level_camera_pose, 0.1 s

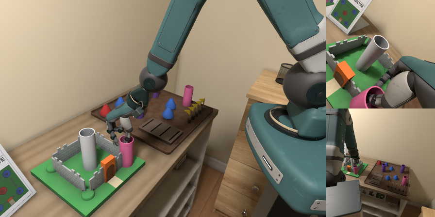R -94 453 550, 11 99 -10, -93 14 35, 10, tips 15 29 125, 15 64 126, 7 44 71. Base. Camera 557, 4 51 86, 100 -9 0
R477613387511599490407514535010t500500500i500500500m500500500 B500500500

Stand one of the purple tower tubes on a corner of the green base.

R477613387511599490407514535009m499500502
